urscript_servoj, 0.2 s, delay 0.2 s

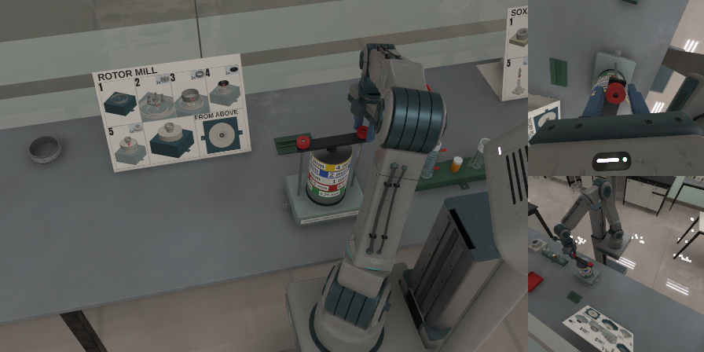R joints 129 15 22 106 -7 60 -123, -97 -422 275, -1 0 -100, -32 95 0, 40. Torso joints 530. Base. Camera 333 424 1238, -12 -61 -78, -98 20 0
servoj([2.2511, 0.2574, 0.3876, 1.8530, -0.1198, 1.0504, -2.1410])
rq_move(163)
set_torso([0.530])
set_base([0.000, 0.000, 0.0000])

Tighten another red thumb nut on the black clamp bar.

servoj([2.3055, 0.2645, 0.4543, 1.8523, -0.1399, 1.0555, -2.7574])
set_base([0.000, 0.000, 0.0003])
